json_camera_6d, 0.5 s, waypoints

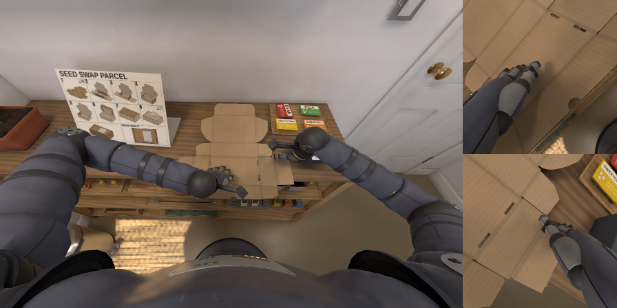R 207 78 633, -1 86 50, 2 -50 86, 27, tips 55 104 74, 26 141 101, 4 152 103, -17 144 98, -40 123 85. L -45 147 616, -5 72 70, -23 67 -71, 29, tips 55 -104 74, 27 -143 97, 4 -154 99, -18 -145 98, -40 -123 85. Base. Head 0 56. Camera 1425, 0 -56 -83
{"right": {"position": [0.207, 0.078, 0.633], "rotation": [-1.000, -0.017, 0.010, 0.017, -0.503, 0.864], "gripper": 0.027, "thumb": [0.055, 0.104, 0.074], "index": [0.026, 0.141, 0.101], "middle": [0.004, 0.152, 0.103], "ring": [-0.017, 0.144, 0.098], "little": [-0.040, 0.123, 0.085]}, "left": {"position": [-0.045, 0.147, 0.616], "rotation": [0.973, 0.192, -0.132, -0.228, 0.671, -0.706], "gripper": 0.029, "thumb": [0.055, -0.104, 0.074], "index": [0.027, -0.143, 0.097], "middle": [0.004, -0.154, 0.099], "ring": [-0.018, -0.145, 0.098], "little": [-0.040, -0.123, 0.085]}, "base": [0.000, 0.000, 0.000], "head": [0.001, 0.976]}

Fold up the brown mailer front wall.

{"right": {"position": [0.207, 0.078, 0.633], "rotation": [-1.000, -0.017, 0.010, 0.017, -0.499, 0.867], "gripper": 0.027, "thumb": [0.055, 0.104, 0.074], "index": [0.026, 0.143, 0.097], "middle": [0.004, 0.151, 0.104], "ring": [-0.017, 0.144, 0.098], "little": [-0.040, 0.123, 0.085]}, "left": {"position": [-0.045, 0.146, 0.615], "rotation": [0.972, 0.192, -0.132, -0.228, 0.669, -0.707], "gripper": 0.029, "thumb": [0.055, -0.104, 0.074], "index": [0.027, -0.143, 0.096], "middle": [0.004, -0.153, 0.103], "ring": [-0.018, -0.144, 0.098], "little": [-0.040, -0.123, 0.085]}, "base": [0.000, 0.000, 0.000], "head": [0.002, 0.976]}
